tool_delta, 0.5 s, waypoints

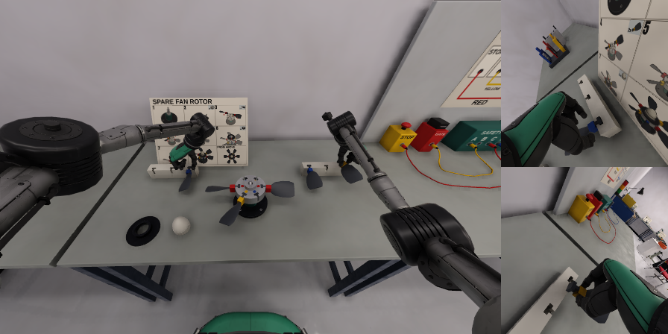R 378 448 499, 0 100 0, 98 0 19, 3, tips 15 33 124, 16 57 126, 7 45 63, -11 43 56, -22 41 51. L -257 463 492, 0 100 0, 100 0 1, 19, tips 15 -23 124, 15 -71 126, 6 -44 74, -10 -40 66, -21 -39 60. Base. Head 0 39. Camera 538, 0 68 73, 100 0 0

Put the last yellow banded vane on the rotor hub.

R498416465499500434497t504532485i507465481m500499500r500500500l500500500 L500500500500500500499t500501500i500500500m500500500r500500500l500500500 B500500500
